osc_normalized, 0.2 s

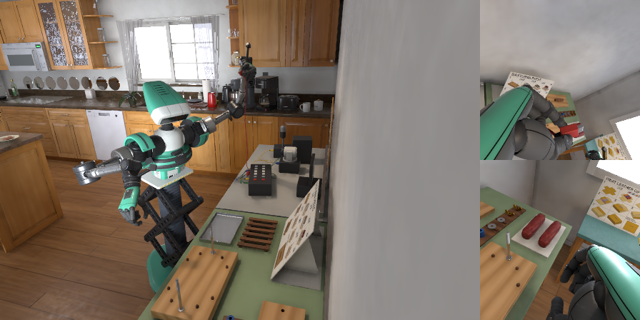R 517 -536 273, 31 14 -94, 42 -91 0, 11, tips 17 28 106, 17 66 108, 6 44 74, -10 40 66, -22 40 59. L 410 238 720, 3 -99 -16, -96 -7 28, 0, tips 17 -36 124, 18 -57 125, 7 -45 62, -10 -43 55, -22 -42 51. Base. Camera 1388 -1050 899, -57 73 -38, 79 61 -3

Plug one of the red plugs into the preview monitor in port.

[0.000, 0.000, 0.000, 0.000, 0.000, 0.000, 0.77, 0.000, 0.000, 0.000, 0.000, 0.000, 0.000, 0.000, 0.000, 0.000, 0.000, 0.000, 0.000, 0.000, 0.000, 0.000, 0.000, 0.000, 0.000, 0.000, 0.000, 0.000, 1.00, 0.008, 0.000, 0.000, 0.000, 0.000, 0.000, 0.000, 0.000, 0.000, 0.000, 0.000, 0.000, 0.000, 0.000, 0.000, 0.000, 0.000, 0.000]
